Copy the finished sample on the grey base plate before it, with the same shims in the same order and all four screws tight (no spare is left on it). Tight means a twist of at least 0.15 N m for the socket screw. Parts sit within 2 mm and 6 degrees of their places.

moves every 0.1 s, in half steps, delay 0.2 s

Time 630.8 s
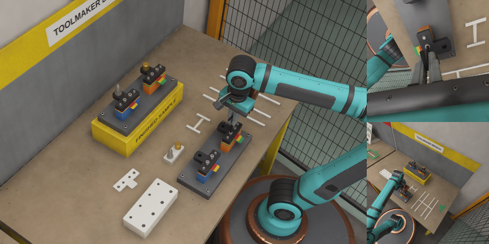C549 R557787494503600501422502562006

hold
hold
R500498500500494500500
R500498500500464500500
R500498500500430500500
R500498500500404500500
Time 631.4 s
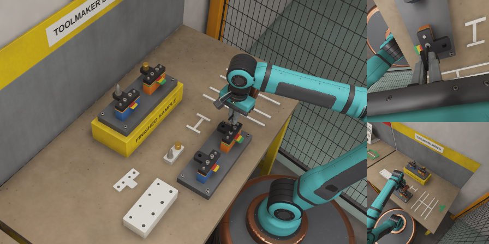C549 R557786494503600501421502561006

R500498500500396500500
R500498500501396502500
R500500498500396502500
R500500498500394502500
R500500498500394500500
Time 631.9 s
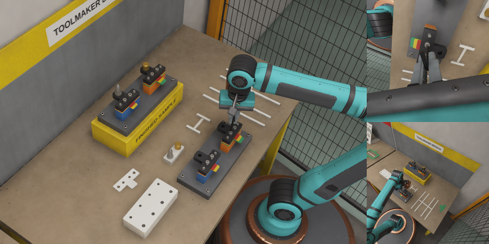C549 R557786494502600503400502500006

R500498500500394500500
R500498500500396500500
R498498499500396500500
R499498499500394500500
R499498498500394500500
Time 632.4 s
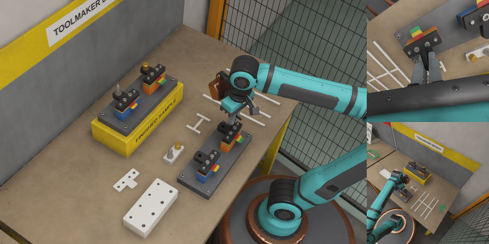C549 R557786494499600503432502427006

R501498497500394500500
R501498498500394500500
R502498498500400500500
R502498500500430500500
hold
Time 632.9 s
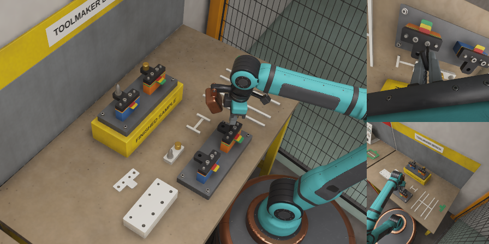C549 R557786493497600502507502400006

hold
R501500498
hold
hold
R500498500
hold
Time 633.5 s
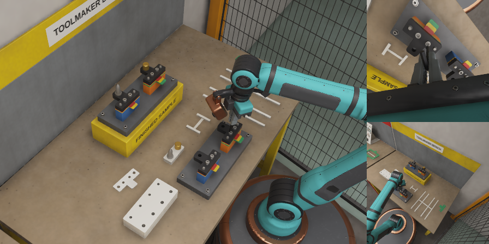C549 R557786493497600501536502407006

hold
R500498500500498500500
hold
R500500500
R501502498
R501504498
R501504498
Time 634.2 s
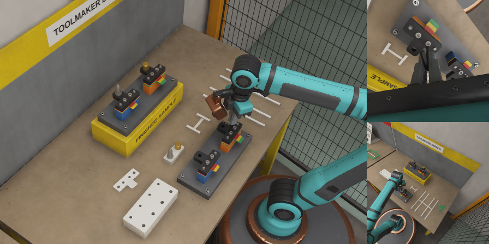C549 R557786493497600501537502407006

R500504500
R500504500
R502504501
R502504501
R500504500
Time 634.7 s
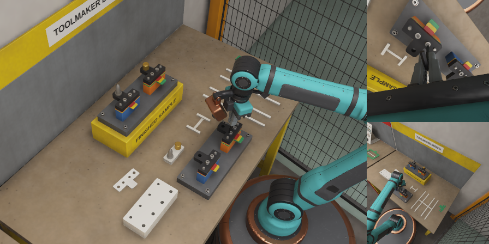C549 R557787493497600501537502407006

R500504500
hold
R500502500
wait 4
R500504500
hold
hold
hold
R500502500
hold
R500500500
R500498500
hold
R501498503
hold
hold
